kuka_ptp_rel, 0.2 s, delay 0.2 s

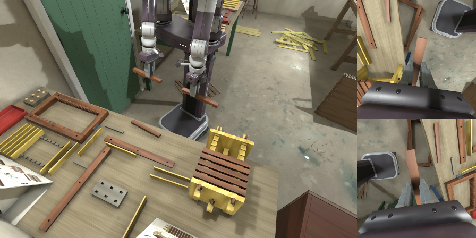R joints -36 25 32 83 -6 33 125, 429 73 250, 13 3 -99, 99 10 14, 20. L joints 26 28 11 109 -1 32 71, 397 356 260, 0 0 -100, -99 -10 0, 20. Torso joints 830. Base. Camera 977 741 845, -51 -42 -75, -65 76 2

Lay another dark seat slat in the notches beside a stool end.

R: PTP_REL {A1 -0.31, A2 0.24, A3 -0.13, A4 -0.28, A5 -0.22, A6 0.25, A7 0.47}
R: GRIP(0.0)
L: PTP_REL {A1 0.39, A2 0.20, A3 -0.02, A4 -0.18, A5 0.22, A6 0.04, A7 -0.57}
L: GRIP(0.3)
SET_base({forward 5.8, left 17.4, turn_left 0.36})
